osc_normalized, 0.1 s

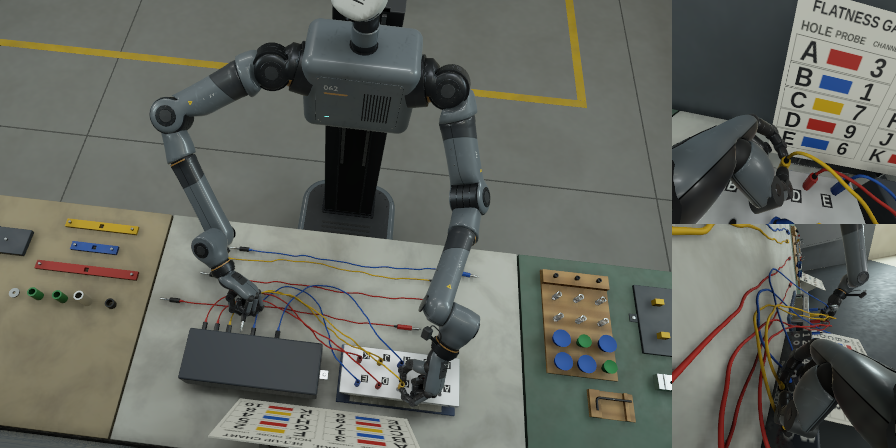R 620 -236 38, 71 0 -71, 14 98 13, 1, tips 16 33 107, 25 56 109, 6 45 63, -14 42 57. L 765 188 136, 16 -70 -70, -92 -36 15, 1, tips 16 -34 107, 25 -57 110, 6 -45 64, -14 -43 56. Base. Camera 965 22 1394, -44 -3 -90, -12 99 3

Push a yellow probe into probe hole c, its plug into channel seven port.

[0.003, -0.001, -0.004, 0.000, 0.000, 0.000, 0.99, -0.002, -0.009, 0.004, 0.003, 0.014, 0.010, 0.000, 0.000, 0.000, 0.000, 0.000, 0.000, 0.002, 0.001, -0.003, 0.000, 0.000, 0.000, 1.00, -0.003, 0.015, 0.007, -0.003, -0.011, 0.007, 0.000, 0.000, 0.000, 0.000, 0.000, 0.000, 0.000, 0.000, 0.000]
